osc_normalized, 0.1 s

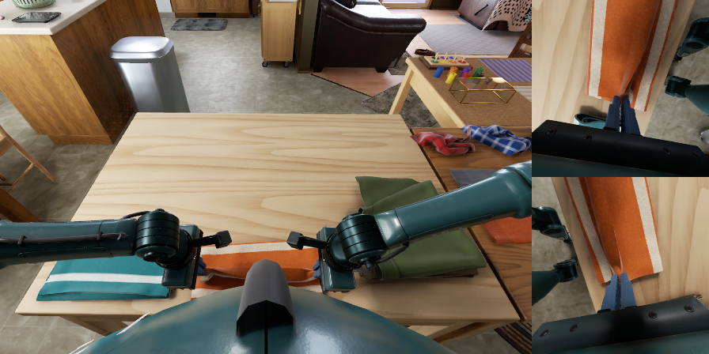R 330 -116 867, 15 13 -98, 99 -1 15, 4. L 335 146 867, 16 -9 -98, -99 1 -16, 4. Base. Head 0 48. Camera 108 0 1422, 67 0 -74, 0 -100 0

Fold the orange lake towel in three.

[0.059, 0.000, 0.035, 0.001, 0.018, -0.002, 0.90, 0.056, -0.006, 0.035, 0.000, 0.018, 0.001, 0.90, 0.000, 0.000, 0.000, 0.000, 0.000]
